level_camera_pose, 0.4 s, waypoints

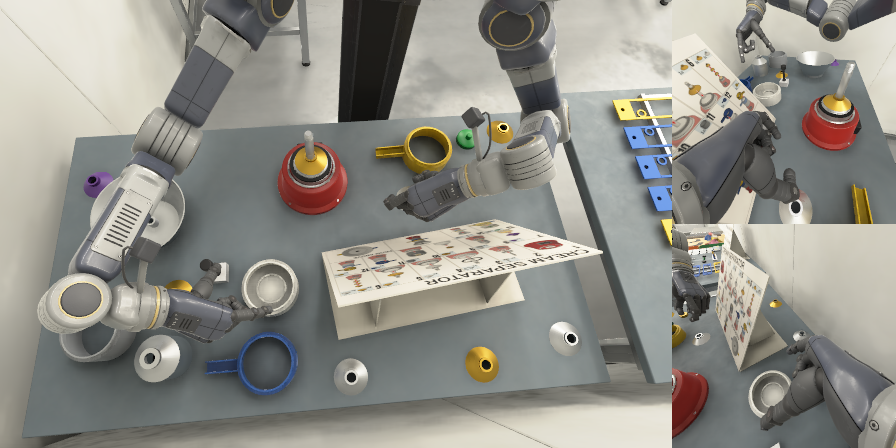R -150 620 95, 32 80 51, 79 8 -61, 72, tips 15 -12 123, 15 106 124, 6 43 74, -10 40 66, -21 39 59. L 148 656 305, -32 84 43, 79 -1 61, 32, tips 16 -14 108, 16 -79 109, 6 -44 75, -10 -40 66, -22 -39 59. Base. Camera 791, 2 94 33, 100 -2 0
R463655274532580551579508439072t500500500i500500500m500500500r500500500l500500500 L537664326468584543579499561032t500500500i500500500m500500500r500500500l500500500 B500500500

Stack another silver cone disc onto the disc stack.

R463655274531580551579508439072m500500499l501500500 L548685336488588546597500525032t500500501m500500499r500500501
